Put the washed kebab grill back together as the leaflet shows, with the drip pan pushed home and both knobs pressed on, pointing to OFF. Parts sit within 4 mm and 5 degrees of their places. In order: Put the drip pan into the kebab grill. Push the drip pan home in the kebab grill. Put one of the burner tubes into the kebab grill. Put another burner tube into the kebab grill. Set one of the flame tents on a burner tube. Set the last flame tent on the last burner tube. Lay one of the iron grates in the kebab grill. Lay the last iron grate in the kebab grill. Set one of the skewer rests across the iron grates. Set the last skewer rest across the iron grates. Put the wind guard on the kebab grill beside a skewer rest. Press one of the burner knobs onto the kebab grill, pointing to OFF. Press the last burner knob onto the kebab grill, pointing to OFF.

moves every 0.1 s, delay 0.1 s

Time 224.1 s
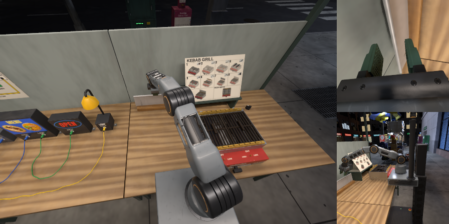C550 R479657424495591540511541409042e513586330 E492550

hold
R500502500
R499505502
R499509504
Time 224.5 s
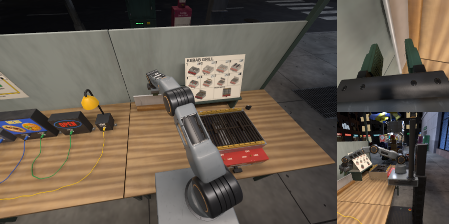C550 R479657424495591540511541409042e513587330 E492550

R499512505
R499514506
R499515506
R499515507
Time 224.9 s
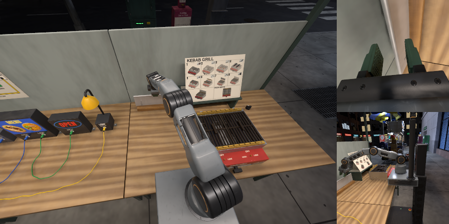C550 R478662426495591540511540409042e512592331 E492550

R500515507
R500515506
R499513505
R499509504
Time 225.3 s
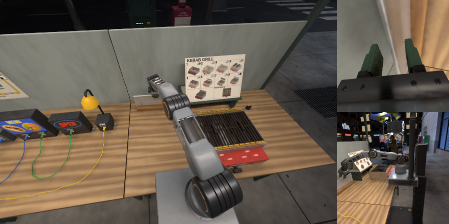C550 R478668429495592540511540409042e512599334 E492550

R500506503
R500503502
hold
R500500500500501500500
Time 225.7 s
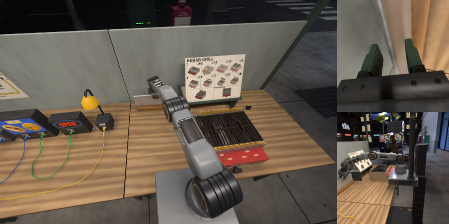C550 R478671430495591540511540409042e511604335 E492550

hold
hold
hold
R500501501
R500502501
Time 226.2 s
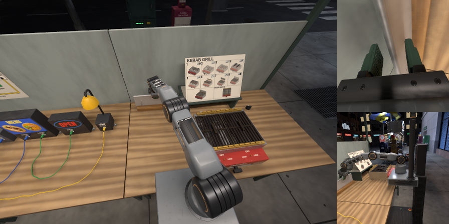C550 R478671431495591540510541409042e511604335 E492550

R500502501
hold
hold
R500500500500500500460
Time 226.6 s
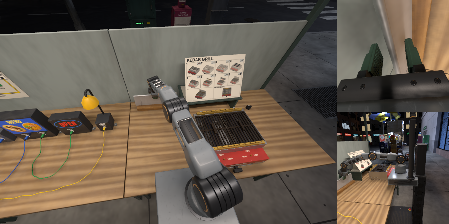C550 R478672431495591540510540409042e511605335 E492550

R500500500500500500460
R500500500500500500460
R500500500500500500460
hold
hold
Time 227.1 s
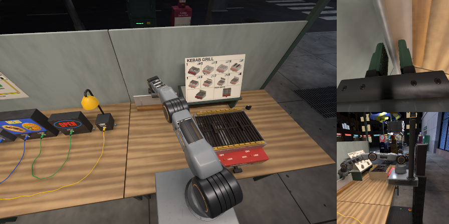C550 R478672431495591540510541409022e511605335 E492550

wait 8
R500499500
R501497500
R501494500
R501492500
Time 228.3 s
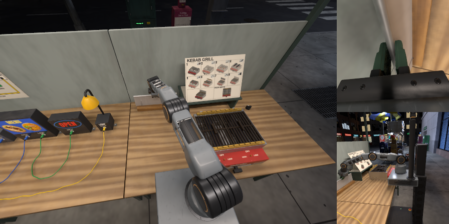C550 R478672431495591540510540409012e511605335 E492550

R500491500
R500492500
R500491500
R500491500
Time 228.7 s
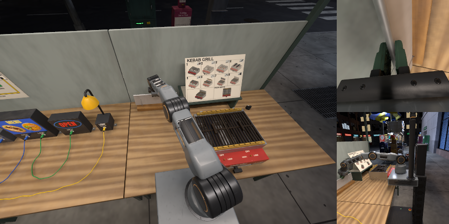C550 R478670431495592540510540409012e511604334 E492550

R500492500
R500493500
R500493500
R500493500
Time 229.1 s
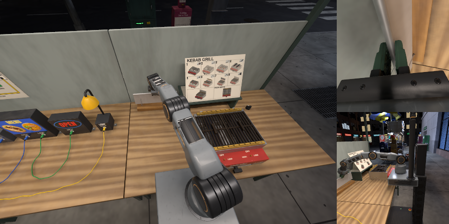C550 R478667431495591540510540409012e512603334 E492550

R500493500
R500493500
R500493500
R500492500
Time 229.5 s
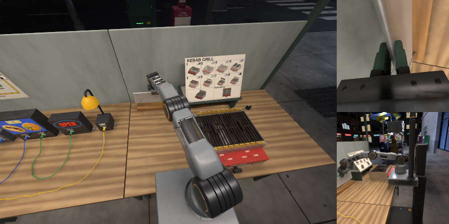C550 R478665431495591540510540409012e512602334 E492550

R500492500
R500492500
R500493500
R500493500
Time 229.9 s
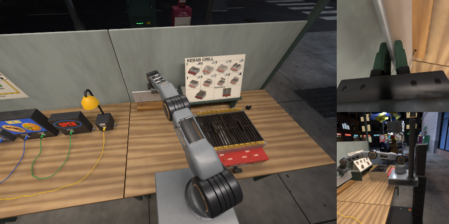C550 R478662431495592540510540409012e512601334 E492550

R501494500
hold
hold
hold
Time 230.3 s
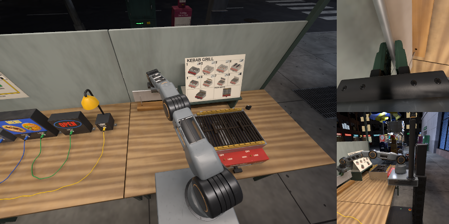C550 R478660431495591540510540409012e512600334 E492550

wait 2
R500497497
R500494495501500500500
R501489490
R501485485
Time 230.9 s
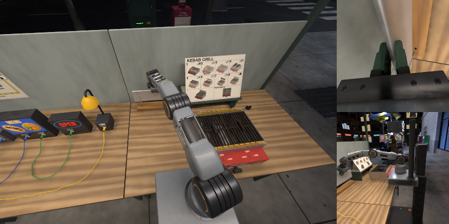C550 R478660431495591541510541409012e512597333 E492550

R502481480501499500500
R502479477
R503478474501499500500
R503478473
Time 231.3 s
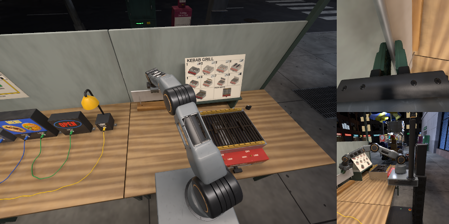C550 R479652422495591542511542410012e513582327 E492550

R504479472501500500500
R504480472
R505481471
R505482470500499500500
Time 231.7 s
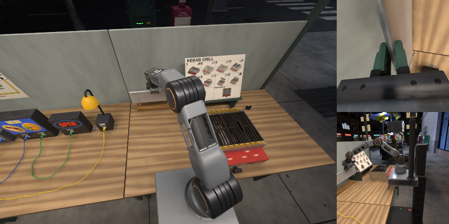C550 R480644411495590543511544411012e516568318 E492550

R505484469501499500500
R505484469
R506485468
R507485469
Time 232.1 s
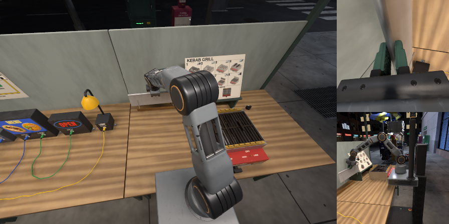C550 R483637397494589544512545411012e519557307 E492550

R511486471500499500500
R516487475501499500500
R523490481
R528492488
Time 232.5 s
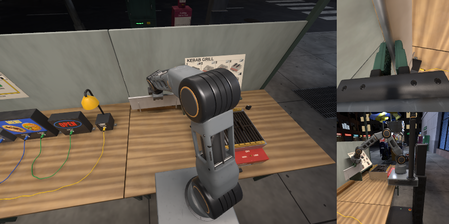C550 R488632385494589545513546412012e524549296 E492550

R531495496
R534497501
R534498503
R535498504
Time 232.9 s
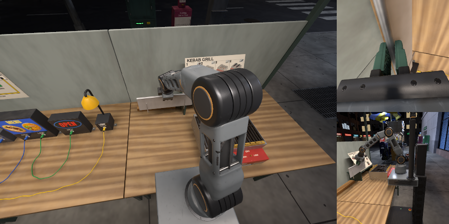C550 R502630383494589545513545412012e530545291 E492550

R535499504
R535499502
R535497502
R535496502
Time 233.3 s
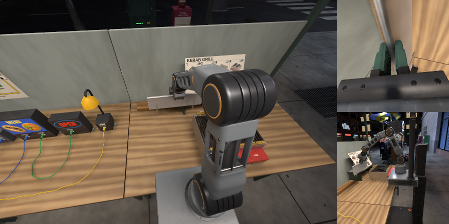C550 R517630385494589545513545412012e534544290 E492550

R536498503
R535498503
R535498504
R534498504
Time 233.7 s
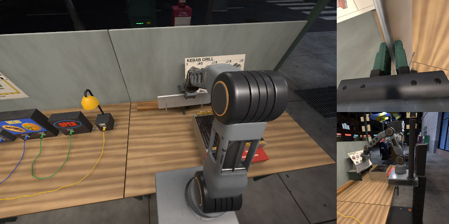C550 R532630386493589545513545412012e539544290 E492550

R534499504
R534498503
R534498503
R534498502
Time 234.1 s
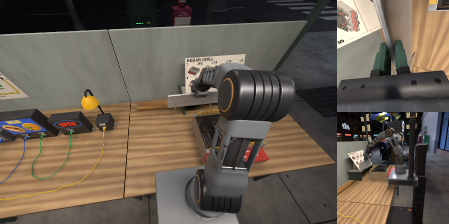C550 R546630388493589545513545412012e542545291 E492550

R534498502
R534497501
R534498501
R534498502
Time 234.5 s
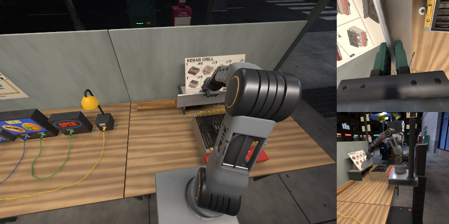C550 R559629389493589545513545412012e547546293 E492550

R534499504500500500500
R534499504
R534499503
R534499503
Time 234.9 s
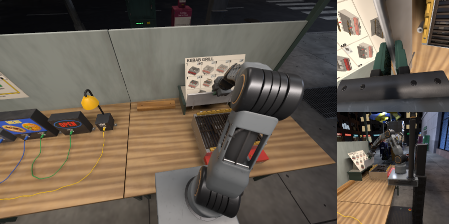C550 R576629390493589545513545412012e552548296 E492550

R533503503
R530508503
R521513501
R513514499
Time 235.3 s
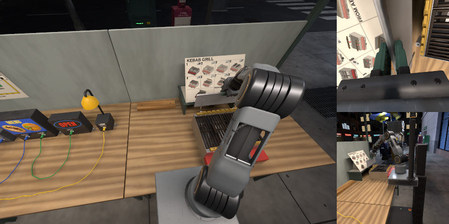C550 R589632392493589545513545412012e558551300 E492550

R506512498
R503508498
hold
hold
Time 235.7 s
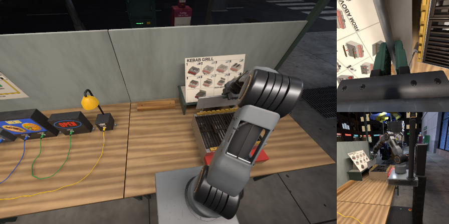C550 R592637391493589545513545412012e560553302 E492550

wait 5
R500499499
R499500499
R499501500
R498501500
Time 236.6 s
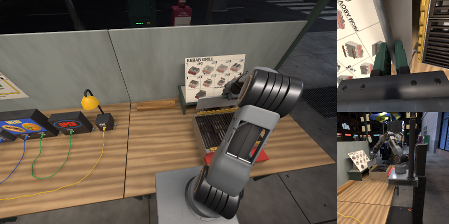C550 R591637391494589545513545412012e560553302 E492550

R498502500
R498502500
hold
R499500500
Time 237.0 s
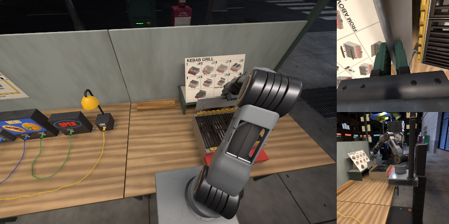C550 R591639392494589545513545412012e560553303 E492550

hold
hold
R500498499
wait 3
R500499500
R500500499
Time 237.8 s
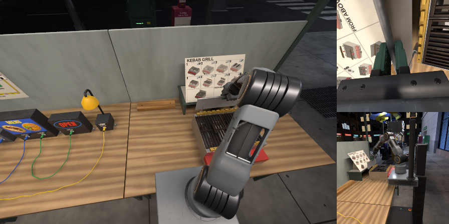C550 R590639391494589545513545412012e560553303 E492550

R501502499
R501502499
R500502499
R499502500
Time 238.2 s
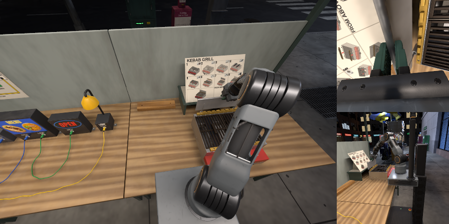C550 R591640391494589545513545412012e561554303 E492550

R500502500
R500501499
R500501499
R500501500
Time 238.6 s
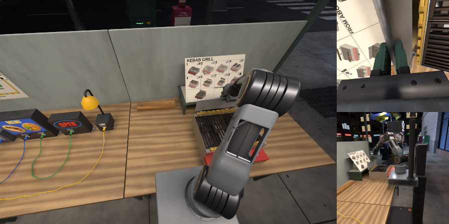C550 R591642391494589545513545412012e561554304 E492550

R500502500
R500502500
R500502499
R500502499
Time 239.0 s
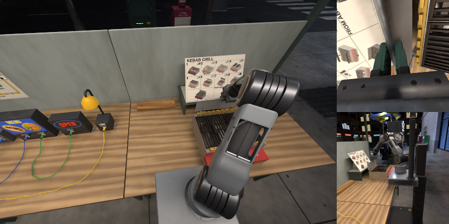C550 R591643391494589545513545412012e561554304 E492550

R500502499
R500502500
R500502500
R500502499
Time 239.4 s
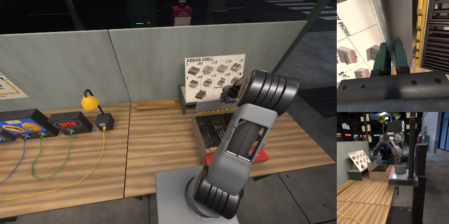C550 R591644391494589545513545412012e561555305 E492550

R500502499
R500501499
R500501500
R500502500
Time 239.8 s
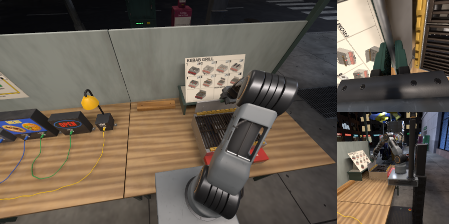C550 R591646391494589545513545412012e562555305 E492550

R500502500
R500501499
R500502499
hold
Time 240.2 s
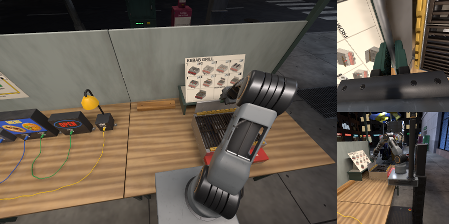C550 R591646391493589545513546412012e562556306 E492550

hold
R500499500
hold
hold
hold
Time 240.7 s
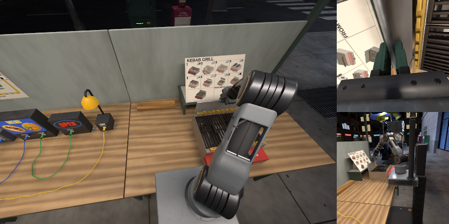C550 R591646391493589545513545412012e562555305 E492550

hold
hold
R500500500500500500530
hold
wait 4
